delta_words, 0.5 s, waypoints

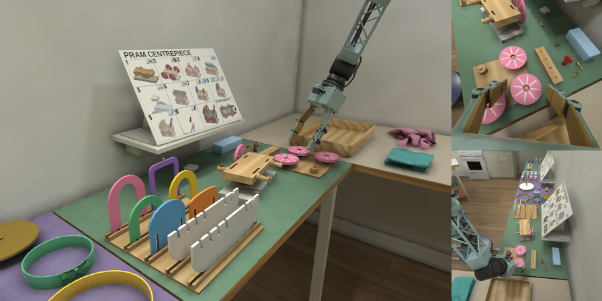R 318 391 1194, -46 87 -20, -39 0 92, 112. Base. Camera 462, 0 34 94, 100 0 0

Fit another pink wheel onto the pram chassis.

R left 12 down 20 near 6 tipaway 0 B500500500
